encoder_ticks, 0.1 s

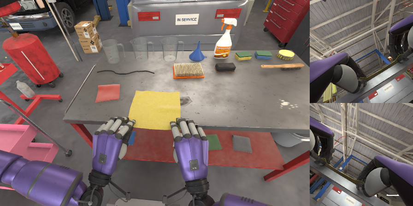R joints 16 45 -84 102 -102 -77 130, 568 -213 892, 93 23 -28, 28 6 96, 0, tips 27 70 215, 36 94 218, 7 96 218, -22 94 211, -48 96 191. L joints 37 22 -112 95 -82 -96 116, 567 9 892, 93 -23 -28, -28 6 -96, 0, tips 27 -71 216, 37 -93 220, 7 -89 217, -21 -92 212, -48 -91 191. Torso joints 622. Camera 177 -187 1506, 66 10 -75, 9 -99 -6
2225,2559,1090,3206,892,1168,3525,0,27,70,215,36,94,218,7,96,218,-22,94,211,-48,96,191,2465,2298,768,3126,1111,959,3370,0,27,-71,216,37,-93,220,7,-89,217,-21,-92,212,-48,-91,191,622

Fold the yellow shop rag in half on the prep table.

2232,2601,1109,3306,993,1240,3456,0,28,87,209,36,84,215,7,92,217,-22,93,211,-48,96,191,2490,2329,787,3227,1198,1002,3317,0,28,-90,209,35,-77,214,7,-87,216,-21,-91,212,-48,-92,191,622
